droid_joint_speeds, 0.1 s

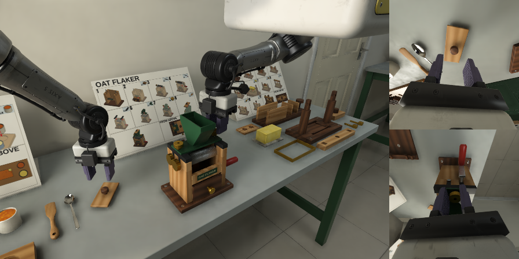R joints 50 21 -98 117 -133 89 -4, 287 -18 1044, 0 0 -100, -98 -22 0, 25. L joints 70 43 -128 93 -116 41 -149, 412 298 936, 0 0 -100, -59 -81 0, 44. Torso joints 702. Base. Camera -189 381 1349, 74 -50 -45, -56 -83 -1

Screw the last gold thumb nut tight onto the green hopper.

[-0.16, 0.02, 0.15, 0.02, -0.09, 0.14, 0.64, 0.78, 0.00, 0.00, 0.00, 0.00, 0.00, 0.00, 0.00, 0.53, 0.000, 0.000, 0.000, 0.00]
